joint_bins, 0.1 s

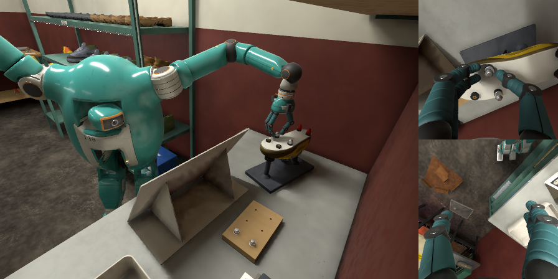R joints -5 147 35 84 -36 101 114, 365 -306 468, 0 0 -100, 0 100 0, 126, tips 0 -75 146, 12 74 147, -12 74 147. L joints 92 144 -101 97 -72 82 67, 117 681 200, 0 0 -100, -14 99 0, 26, tips 0 22 145, 12 -21 146, -12 -21 147. Torso joints 478. Base. Camera 850 334 600, -86 8 -51, 7 100 4

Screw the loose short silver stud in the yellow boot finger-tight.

127 128 128 128 128 127 128 255 128 128 128 128 128 128 128 128 128 125 127 128 128 129 127 172 54 128 128 128 128 128 128 128 128 128 129 128 128 128
